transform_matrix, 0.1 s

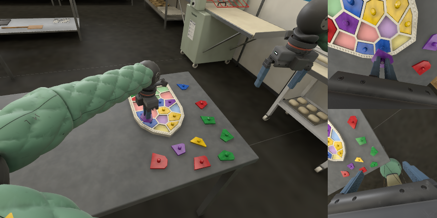R 638 69 307, 0 0 -100, 0 -100 0, 110. L 690 500 80, 0 0 -100, -90 -44 0, 13. Base. Camera 177 482 615, 72 -7 -69, -3 -100 8
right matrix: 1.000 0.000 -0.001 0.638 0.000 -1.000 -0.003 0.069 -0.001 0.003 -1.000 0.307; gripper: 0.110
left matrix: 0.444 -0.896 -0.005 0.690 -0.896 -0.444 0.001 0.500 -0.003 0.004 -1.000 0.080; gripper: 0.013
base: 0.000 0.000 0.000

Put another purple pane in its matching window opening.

right matrix: 1.000 0.000 -0.002 0.638 0.000 -1.000 -0.002 0.068 -0.002 0.002 -1.000 0.307
left matrix: 0.345 -0.938 -0.002 0.714 -0.938 -0.345 -0.005 0.459 0.004 0.004 -1.000 0.076; gripper: 0.008
